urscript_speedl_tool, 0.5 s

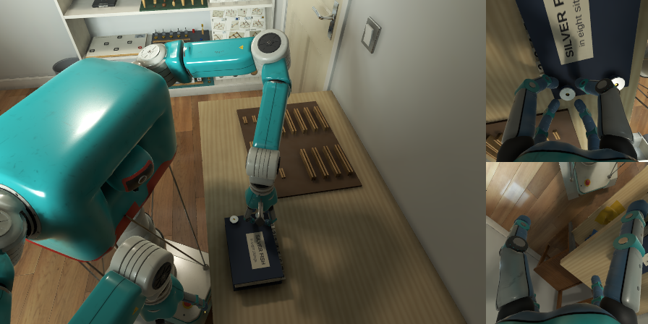R -152 649 189, -1 100 -1, 99 2 16, 126, tips 0 -72 123, 95 0 110, 0 72 123, -95 0 110. L 46 726 463, 0 100 0, -76 0 -65, 38, tips 0 26 123, 26 0 123, 0 -26 123, -26 0 123. Base. Camera 1549, 0 74 67, 100 0 0

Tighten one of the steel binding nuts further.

speedl(in_tool([0.000, 0.000, 0.000, 0.00, 0.00, 0.00]), a=5) # right
rq_move(0) # right
set_thumb([0.000, 0.000, 0.000]) # right
set_index([0.000, 0.000, 0.000]) # right
set_middle([0.000, 0.000, 0.000]) # right
set_ring([0.000, 0.000, 0.000]) # right
speedl(in_tool([0.000, 0.001, 0.004, -0.01, -0.01, 0.00]), a=5) # left
rq_move(178) # left
set_thumb([0.000, 0.000, 0.000]) # left
set_index([0.000, 0.000, 0.000]) # left
set_middle([0.000, 0.000, 0.000]) # left
set_ring([0.000, 0.000, 0.000]) # left
set_base([0.000, 0.000, 0.000])
